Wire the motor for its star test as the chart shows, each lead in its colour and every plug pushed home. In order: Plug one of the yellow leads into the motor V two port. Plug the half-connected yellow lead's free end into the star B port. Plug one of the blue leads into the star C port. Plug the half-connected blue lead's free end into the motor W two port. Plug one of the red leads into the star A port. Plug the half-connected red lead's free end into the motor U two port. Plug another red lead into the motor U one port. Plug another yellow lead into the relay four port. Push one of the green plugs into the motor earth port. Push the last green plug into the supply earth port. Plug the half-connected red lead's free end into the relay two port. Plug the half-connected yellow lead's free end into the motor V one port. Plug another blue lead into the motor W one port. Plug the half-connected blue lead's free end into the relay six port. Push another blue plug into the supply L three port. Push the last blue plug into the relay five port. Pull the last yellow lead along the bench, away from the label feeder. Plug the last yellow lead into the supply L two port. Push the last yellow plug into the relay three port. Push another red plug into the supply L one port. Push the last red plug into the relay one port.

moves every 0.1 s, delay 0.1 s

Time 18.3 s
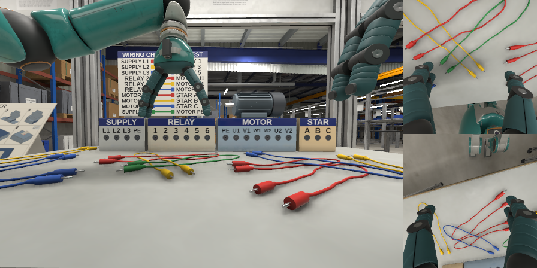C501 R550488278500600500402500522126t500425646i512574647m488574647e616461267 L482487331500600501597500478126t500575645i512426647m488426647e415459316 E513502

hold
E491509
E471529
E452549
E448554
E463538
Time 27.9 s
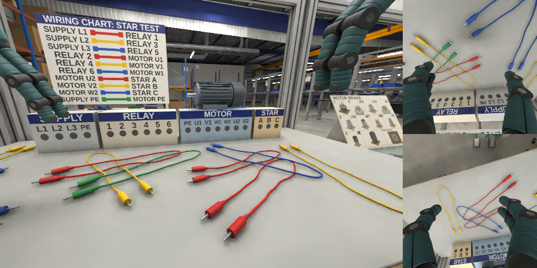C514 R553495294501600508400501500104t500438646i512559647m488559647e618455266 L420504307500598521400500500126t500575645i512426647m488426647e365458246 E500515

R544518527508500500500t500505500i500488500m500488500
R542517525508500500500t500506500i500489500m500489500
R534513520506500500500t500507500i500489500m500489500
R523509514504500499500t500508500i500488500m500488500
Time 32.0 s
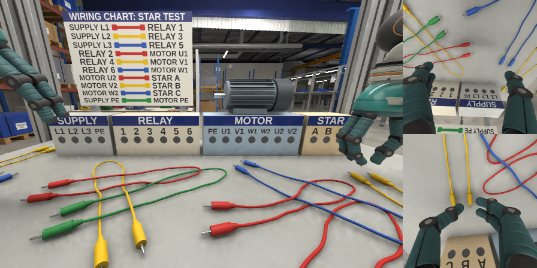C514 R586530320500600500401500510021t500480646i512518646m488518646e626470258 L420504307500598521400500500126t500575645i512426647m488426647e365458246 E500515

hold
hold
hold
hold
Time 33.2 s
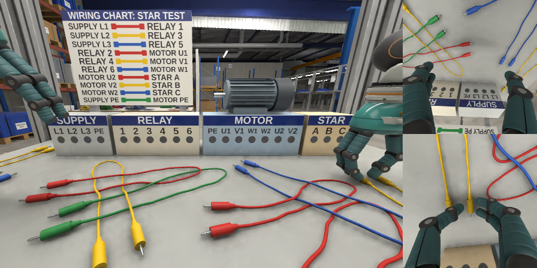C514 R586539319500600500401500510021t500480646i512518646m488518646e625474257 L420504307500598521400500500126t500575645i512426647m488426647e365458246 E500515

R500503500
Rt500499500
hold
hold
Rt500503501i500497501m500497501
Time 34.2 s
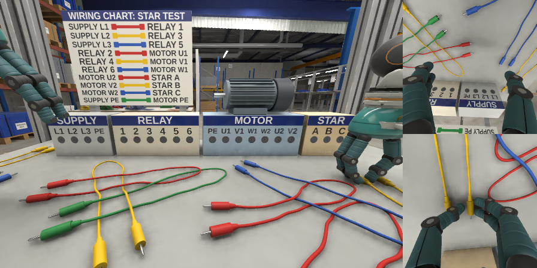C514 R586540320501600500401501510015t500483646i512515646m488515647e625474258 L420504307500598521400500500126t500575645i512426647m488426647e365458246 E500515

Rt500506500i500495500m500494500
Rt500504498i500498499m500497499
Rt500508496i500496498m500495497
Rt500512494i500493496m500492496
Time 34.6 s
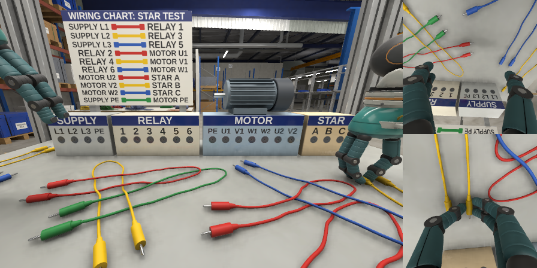C514 R586540320501600501401501510009t500485647i512512647m488511648e625474258 L420504307500598521400500500126t500575645i512426647m488426647e365458246 E500515

Rt500513494
R500502499t500512495i500492497
R500497499
R500489500m500491497
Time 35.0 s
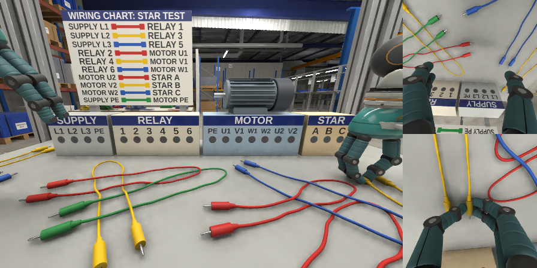C514 R586540320500600500401500510007t500487645i512512646m488511647e625474257 L420504307500598521400500500126t500575645i512426647m488426647e365458246 E500515

R498478503
R494471506500499500500
R486468514500498500500
R479470523501497500500
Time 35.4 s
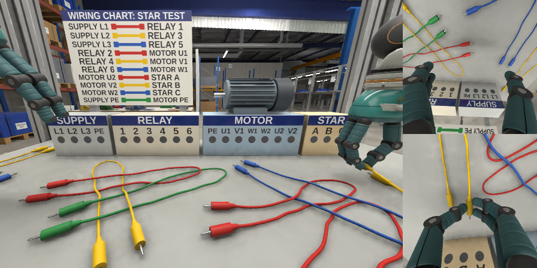C514 R584531321500600500400500509007t500487645i512512646m488511647e625472258 L420504307500598521400500500126t500575645i512426647m488426647e365458246 E500515

R473479530502496500500
R470489533502495500500
R469503532502495500500
R472514529502496499500e473507525
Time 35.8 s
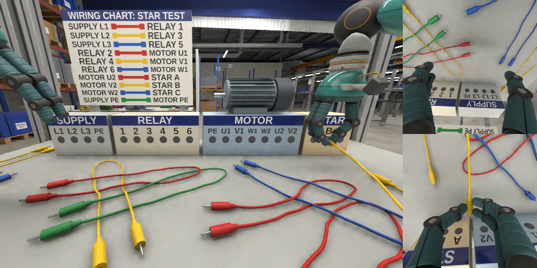C514 R572523334499600503400499503007t500487645i512512646m488511647e616472270 L420504307500598521400500500126t500575645i512426647m488426647e365458246 E500515

R481519520502497499500
R492517509
R498511502
hold
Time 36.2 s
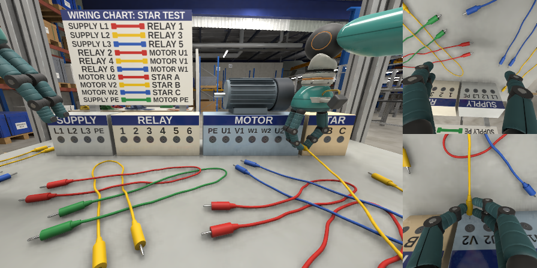C514 R566531341500600504400500500007t500487645i512512646m488511647e607475277 L420504307500598521400500500126t500575645i512426647m488426647e365458246 E500515

hold
hold
R501500501t500514495i500489496m500488495
R501498503500499501500t500514494m500487494
R501496504500498501500
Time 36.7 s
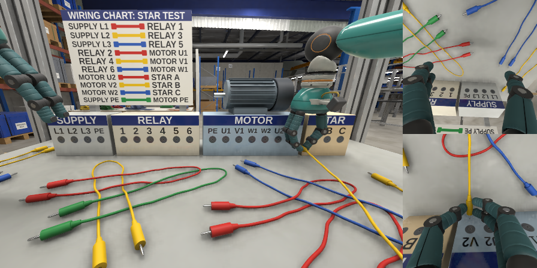C514 R566531341500600505400500500007t500487645i512512646m488511647e607476277 L420504307500598521400500500126t500575645i512426647m488426647e365458246 E500515

R500496504500498500500i500489495
R501496504500498499500
R501497505500498500500
R501499505500499500500
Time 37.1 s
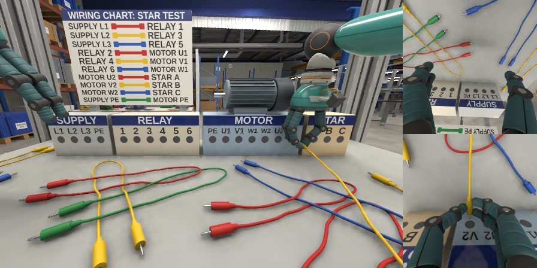C514 R566529343499600505400500496006t500487646i512511646m488510647e606475278 L420504307500598521400500500126t500575645i512426647m488426647e365458246 E500515

R500500505
R500500505
R500500505
R500500505
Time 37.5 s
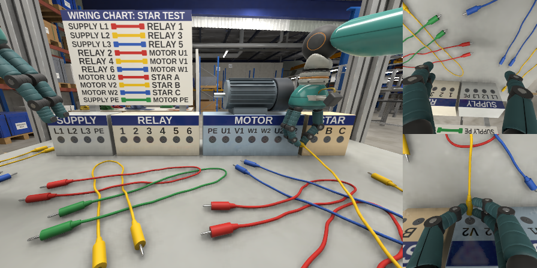C514 R566529346499600504400499496006t500487646i512511646m488510647e605475279 L420504307500598521400500500126t500575645i512426647m488426647e365458246 E500515

R500500505
R500500505
R500499505
R500499505
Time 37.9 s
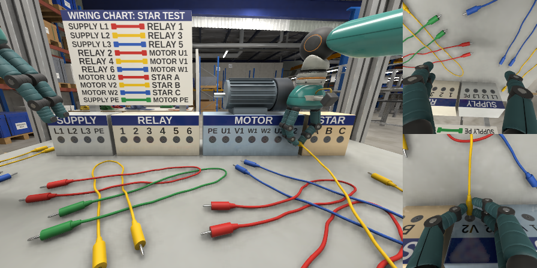C514 R566529347499600504400499496006t500487646i512511646m488511647e603475281 L420504307500598521400500500126t500575645i512426647m488426647e365458246 E500515

R500500504
hold
hold
Rt500513494i500490496m500489495
R500501499501500501500t500506498i500496499m500495498
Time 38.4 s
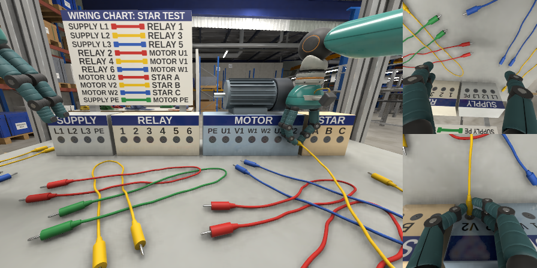C514 R566529348499600504400499496006t500487646i512511646m488511647e602475281 L420504307500598521400500500126t500575645i512426647m488426647e365458246 E500515

R501503495505500500500t500499500i500501500m500501500
R501505492509500500500t500498500i500502500m500502500
R501504492507500500500t500497500i500503500m500503500
hold
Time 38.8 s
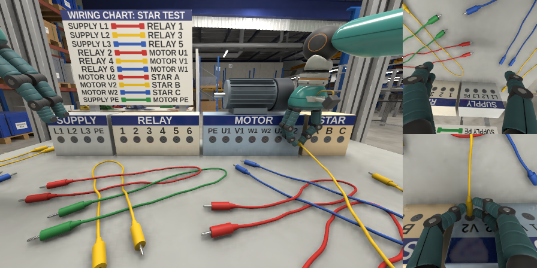C514 R566530347499599511400500496010t500485646i512513647m488512647e606475278 L420504307500598521400500500126t500575645i512426647m488426647e365458246 E500515

Rt500498500
Rm500501500
Rt500505500i500496500m500495500
R500500500499500500500t500506500i500495500m500494500
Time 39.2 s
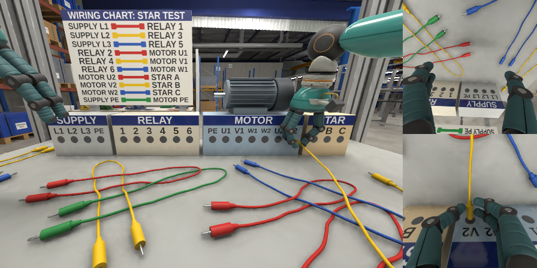C514 R566530346499599514400500496014t500483646i512515647m488514647e608476277 L420504307500598520400500500126t500575645i512426647m488426647e365458246 E500515

R500499501498500500500t500506500i500495500
R500499501498500499500t500501499i500495500m500499499
Rt500503498i500499499m500496498
R500500501499500500500t500513494i500492496m500488495
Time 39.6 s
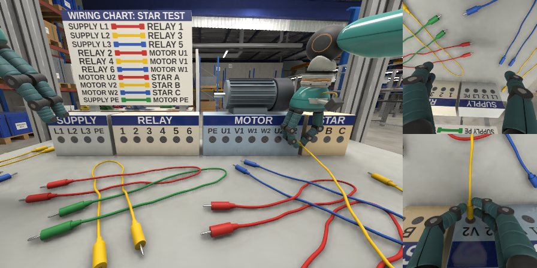C514 R566530346500599512400500496009t500486647i512511647m488513648e607476278 L420504307500598521400500500126t500575645i512426647m488426647e365458246 E500515

Rt500523489i500486493m500482492
R499499503t500528485i500481491m500477489
R499499505500501500500i500481491
R500500507
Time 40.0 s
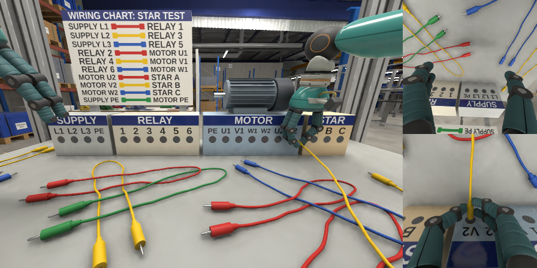C514 R566530347500599510400500496005t500488645i512510646m488512647e606476278 L420504307500598521400500500126t500575645i512426647m488426647e365458246 E500515

R500500508
R500499509
R500500509
R500500507
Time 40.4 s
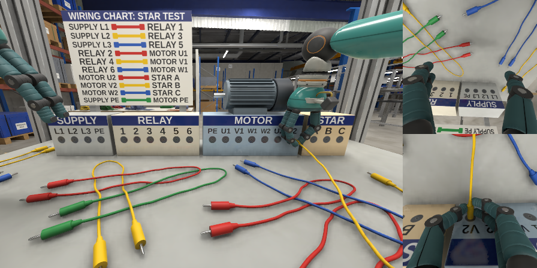C514 R566530348500600510400500497005t500489645i512510646m488512647e605476280 L420504307500598521400500500126t500575645i512426647m488426647e365458246 E500515

hold
R500499506501500500500
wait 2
R500500503
R500500499t500525486
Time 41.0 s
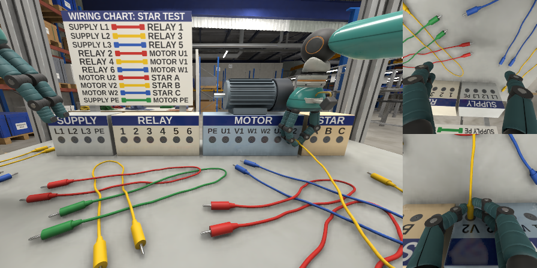C514 R566530349500600509400500496005t500489645i512510646m488512647e604476280 L420504307500598521400500500126t500575645i512426647m488426647e365458246 E500515

Rt500518490i500487494m500484493
Rt500504497i500499498m500496497
Rt500494500i500507500m500505499
Rt500493500i500508500m500506499
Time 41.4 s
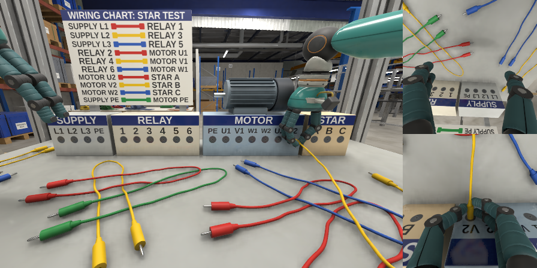C514 R566530348500599510400500496006t500488645i512510646m488512647e605476279 L420504307500598521400500500126t500575645i512426647m488426647e365458246 E500515

Rt500492501i500508501m500506500
Rt500496501i500504501
Rt500499500m500501500
R500498499
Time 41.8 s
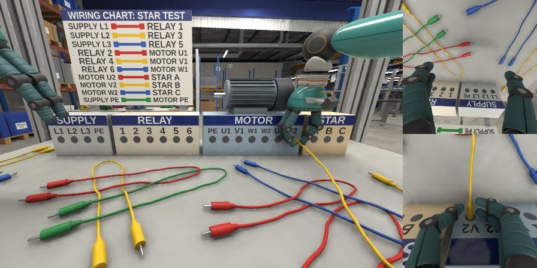C514 R566530348500599510400500497021t500480646i512518646m488518646e605476279 L420504307500598521400500500126t500575645i512426647m488426647e365458246 E500515

R500489498i500499500m500499500
R502480496t500499500i500501500m500501500
R512480487499502500500
R524486478498504500500i500501500
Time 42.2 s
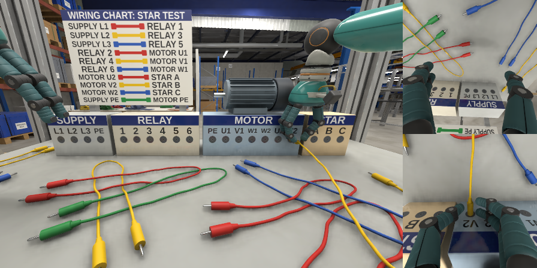C514 R567525347500599510400500496020t500481645i512518647m488518646e606474279 L420504307500598521400500500126t500575645i512426647m488426647e365458246 E500515

R532495472497505500500
R534502470496505501500e527492473
R534506470496505501500
R534508471497505501500
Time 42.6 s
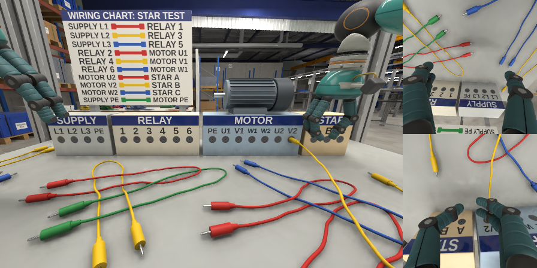C514 R579522336500600507400500503022t500480645i512519647m488519646e617470269 L420504307500598521400500500126t500575645i512426647m488426647e365458246 E500515

R533512471497505500500
R532513473497505500500
R524514479497504500500
R515512487498502501500
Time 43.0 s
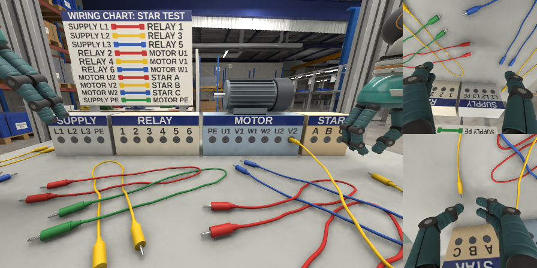C514 R593527324501600503401500510022t500480645i512519647m488519646e626468256 L420504307500598521400500500126t500575645i512426647m488426647e365458246 E500515

R507508494
hold
hold
R500500500
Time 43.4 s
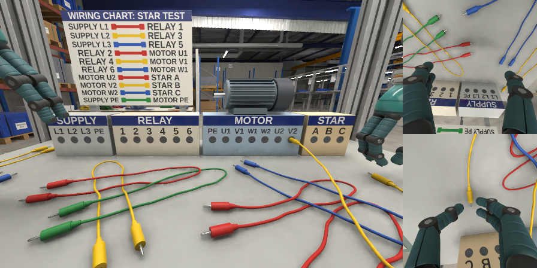C514 R597530320500600501401500512022t500480645i512519647m488519646e628468252 L420504307500598521400500500126t500575645i512426647m488426647e365458246 E500515

hold
R500504499
R500508497499499500500
R499511496499498499500
R499511497500497499500
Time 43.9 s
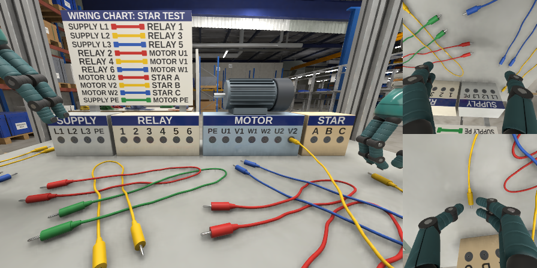C514 R597532319500600500401500511022t500480645i512519647m488519646e628469252 L420504307500598521400500500126t500575645i512426647m488426647e365458246 E500515

R499512498500498500500
R500512498499498500500
R500513498
R500512499
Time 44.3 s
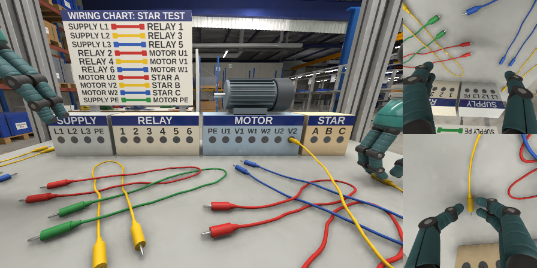C514 R597537318501600500400501508022t500480645i512519647m488519646e629471252 L420504307500598521400500500126t500575645i512426647m488426647e365458246 E500515

R500509499
R500505500
R499503500
hold
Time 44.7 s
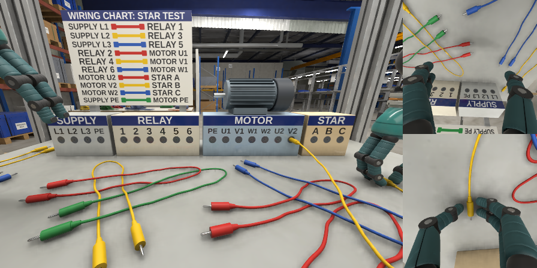C514 R596541318501600500400501508022t500480645i512519646m488519646e629472252 L420504307500598521400500500126t500575645i512426647m488426647e365458246 E500515

hold
Rt500504500i500497500m500497500
Rt500505500i500496500m500496500
hold
Rt500505500i500496500m500496500
Rt500505500i500496500m500496500
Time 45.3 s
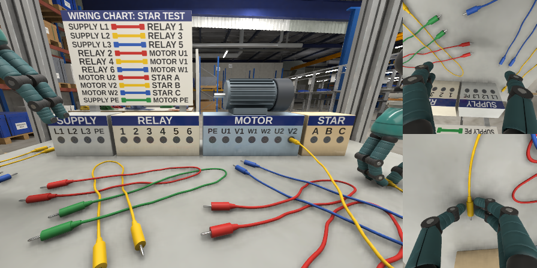C514 R596541318501600500400501508015t500484645i512515646m488516646e628472252 L420504307500598521400500500126t500575645i512426647m488426647e365458246 E500515

Rt500505500i500496500m500496500
Rt500505500i500496500m500496500
Rt500501499i500499500m500499500
Rt500505498i500497499m500497499
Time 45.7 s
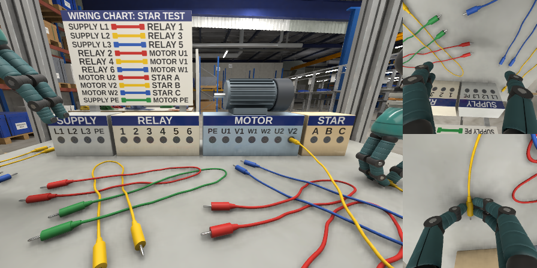C514 R597540318501600500400501508009t500487646i512513647m488513647e628472252 L420504307500598521400500500126t500575645i512426647m488426647e365458246 E500515

Rt500509495i500494497m500494497
Rt500511495i500493497m500493497
R500501500
R501495500t500510496i500493497m500493497
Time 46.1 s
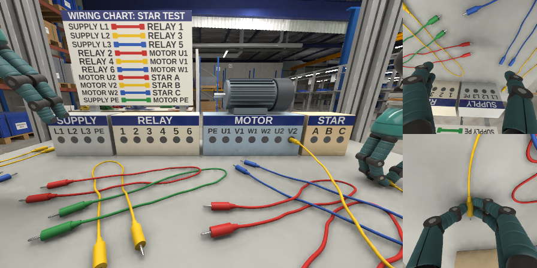C514 R596541318501600500400501508007t500488645i512512646m488512646e628472252 L420504307500598521400500500126t500575645i512426647m488426647e365458246 E500515

R501487500
R500476500
R499469501
R499467507501499500500
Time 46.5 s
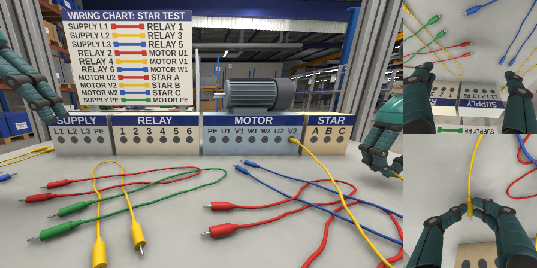C514 R596534318501600500400501508007t500488645i512512646m488512646e629470252 L420504307500598521400500500126t500575645i512426647m488426647e365458246 E500515

R499469516
R497477530501497500500e487497522
R495486543502496500500
R495501547503496500500
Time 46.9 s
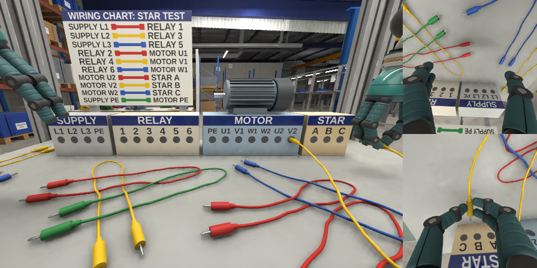C514 R596522328500600502400500504007t500488645i512512646m488512646e626467257 L420504307500598520400500500126t500575645i512426647m488426647e365458246 E500515

R496514544503496500500
R497521529503497499500
R498519514
R500512504
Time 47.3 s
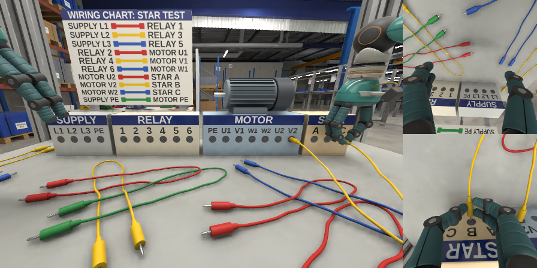C514 R594527343500600505400500500007t500488645i512512646m488512646e616472269 L420504307500598520400500500126t500575645i512426647m488426647e365458246 E500515

hold
hold
hold
R500500501500499500500t500513495i500490496m500490496
R500499503t500513494i500489496
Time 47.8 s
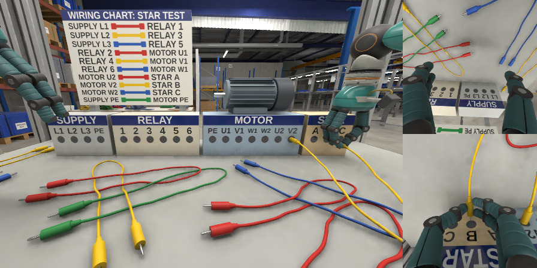C514 R594530344500600505400500500007t500488645i512512646m488512646e616473270 L420504307500598521400500500126t500575645i512426647m488426647e365458246 E500515

R500499505500499500500
R500499505t500513494m500489496
R499500504
R500500504
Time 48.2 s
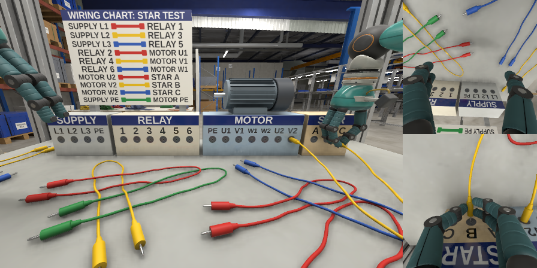C514 R594529345500600505400500498007t500488645i512512646m488512646e615473271 L420504307500598521400500500126t500575645i512426647m488426647e365458246 E500515

R500500505
R500500506
R500500506
hold
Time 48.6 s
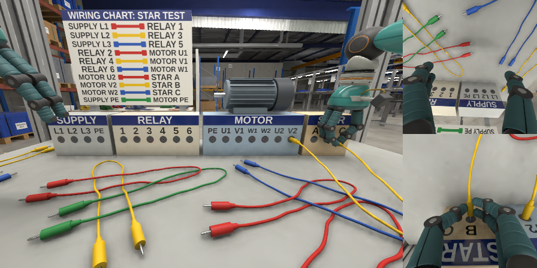C514 R594529347500600505400500498007t500488645i512512646m488512646e613474273 L420504307500598521400500500126t500575645i512426647m488426647e365458246 E500515

hold
R500500502
hold
Rt500510496i500491497m500491497
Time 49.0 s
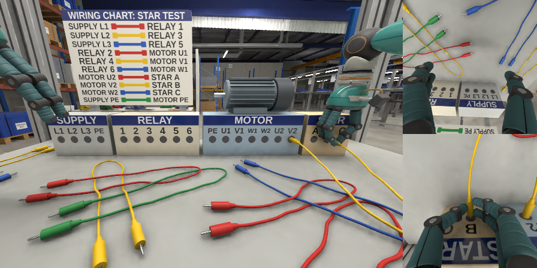C514 R594529348500600505400500498007t500488645i512512646m488512646e612474273 L420504307500598521400500500126t500575645i512426647m488426647e365458246 E500515

R500500500t500504499i500496499m500497499
R501501499t500499500i500501500m500501500
R501503496504499500500t500498500i500502500m500502500
R500504494508498500500i500502500m500502500
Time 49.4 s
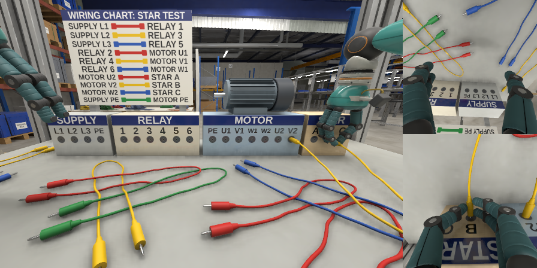C514 R594529348500600506400500498009t500487645i512513647m488513646e613474273 L420504307500598521400500500126t500575645i512426647m488426647e365458246 E500515

R500503494507498501500
R500500498503499501500t500499500
R499500500
hold
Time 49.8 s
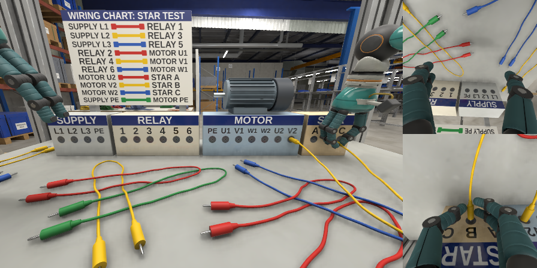C514 R594530346499599514400500496012t500486645i512514647m488515647e618474268 L420504307500598521400500500126t500575645i512426647m488426647e365458246 E500515

Rt500503500i500497500m500497500
R500499500t500505500i500495500m500495500
R499499501499499499500
Rt500499500i500495500m500500499
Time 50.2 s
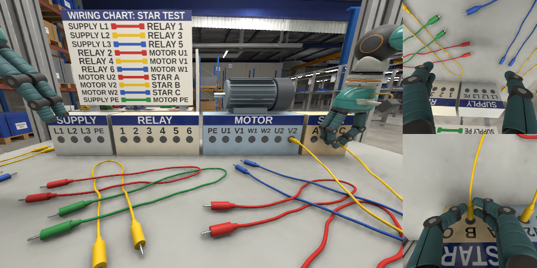C514 R594530346499599514400500496009t500487646i512512647m488514647e618474268 L420504307500598521400500500126t500575645i512426647m488426647e365458246 E500515

R499500501499500500500t500508496i500494497m500493497
R500499501t500519491i500487494m500486494
R500499501498501500500t500527485i500482490m500480491
R500499502i500481491m500480491
